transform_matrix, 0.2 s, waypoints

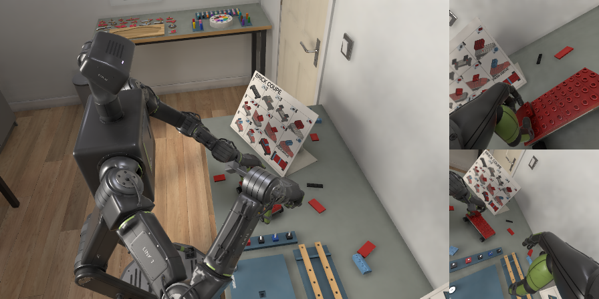R 444 -268 325, 0 1 -100, 77 64 0, 84, tips 15 -3 124, 24 96 126, 6 97 126, -10 40 66, -22 39 59. L 447 86 57, 6 -3 -100, -92 -38 -5, 16, tips 17 -25 107, 17 -67 108, 7 -44 63, -10 -43 56, -22 -42 51. Base. Camera 260 -811 1061, 7 73 -68, 99 -14 -5
right matrix: -0.641 0.768 0.000 0.444 0.768 0.640 0.008 -0.268 0.006 0.005 -1.000 0.325; gripper: 0.084; thumb: 0.015 -0.003 0.124; index: 0.024 0.096 0.126; middle: 0.006 0.097 0.126; ring: -0.010 0.040 0.066; little: -0.022 0.039 0.059
left matrix: 0.381 -0.922 0.063 0.447 -0.923 -0.383 -0.032 0.086 0.054 -0.046 -0.998 0.057; gripper: 0.016; thumb: 0.017 -0.025 0.107; index: 0.017 -0.067 0.108; middle: 0.007 -0.044 0.063; ring: -0.010 -0.043 0.056; little: -0.022 -0.042 0.051
base: 0.000 0.000 0.000

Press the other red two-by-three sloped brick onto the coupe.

right matrix: -0.641 0.768 0.000 0.444 0.768 0.641 0.007 -0.268 0.005 0.004 -1.000 0.325; gripper: 0.085; index: 0.024 0.097 0.126; middle: 0.006 0.096 0.126; little: -0.021 0.039 0.059
left matrix: 0.381 -0.923 0.060 0.447 -0.923 -0.383 -0.025 0.085 0.046 -0.046 -0.998 0.058; gripper: 0.000; thumb: 0.018 -0.035 0.103; index: 0.019 -0.057 0.104; ring: -0.011 -0.043 0.056; little: -0.022 -0.042 0.050
base: 0.000 0.000 0.001
